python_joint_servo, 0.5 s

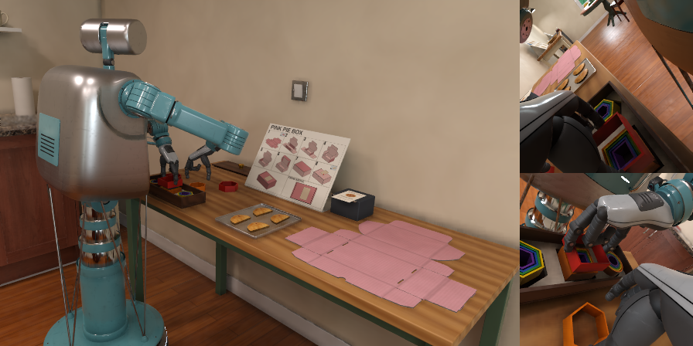R joints 70 32 -79 94 100 -73 -71, 399 -69 65, 0 0 -100, -58 81 0, 50, tips 15 2 124, 15 91 126, 7 44 74. L joints 66 25 -91 124 52 -58 10, 280 -44 67, 0 0 -100, 0 100 0, 45, tips 16 -6 124, 15 -85 125, 6 -45 63. Torso joints 290. Base. Camera -602 -1400 562, 69 67 -28, 71 -71 4
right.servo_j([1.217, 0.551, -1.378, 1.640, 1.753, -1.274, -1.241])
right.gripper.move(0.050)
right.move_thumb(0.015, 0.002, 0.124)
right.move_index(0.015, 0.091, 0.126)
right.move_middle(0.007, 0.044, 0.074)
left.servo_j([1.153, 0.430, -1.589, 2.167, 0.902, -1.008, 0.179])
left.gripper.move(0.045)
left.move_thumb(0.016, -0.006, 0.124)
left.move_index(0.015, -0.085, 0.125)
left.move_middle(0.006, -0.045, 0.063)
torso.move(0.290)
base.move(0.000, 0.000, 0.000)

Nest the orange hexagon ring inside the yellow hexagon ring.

right.servo_j([1.192, 0.520, -1.386, 1.591, 1.734, -1.258, -1.267])
right.gripper.move(0.051)
right.move_index(0.015, 0.092, 0.126)
right.move_middle(0.007, 0.044, 0.073)
left.servo_j([1.153, 0.432, -1.588, 2.166, 0.903, -1.006, 0.177])
left.gripper.move(0.030)
left.move_thumb(0.017, -0.020, 0.124)
left.move_index(0.016, -0.072, 0.124)
